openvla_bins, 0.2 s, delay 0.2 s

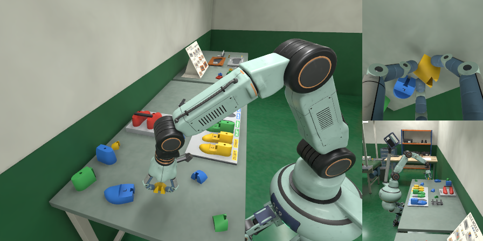R -72 224 640, -16 75 64, -6 64 -77, 32, tips 0 -18 143, 25 9 146, -25 10 146. Base. Camera 598, -1 -84 -54

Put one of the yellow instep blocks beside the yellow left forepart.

140 118 138 116 184 175 30 128 128 128 128 128 128 128 128 128 128 128 128
